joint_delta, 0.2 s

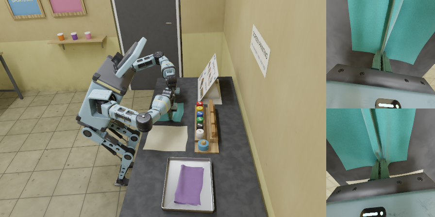R joints 117 30 -82 103 85 -95 -18, 504 -110 25, 0 0 -100, 100 -1 0, 3. L joints 135 28 -106 101 -82 77 -19, 509 106 26, 0 0 -100, -100 0 0, 3. Torso joints 307. Base. Camera 707 -1500 1112, -14 80 -58, 99 12 -9

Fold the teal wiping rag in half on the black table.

R514499510494505489495499 L513496510489510518488503 B500500500
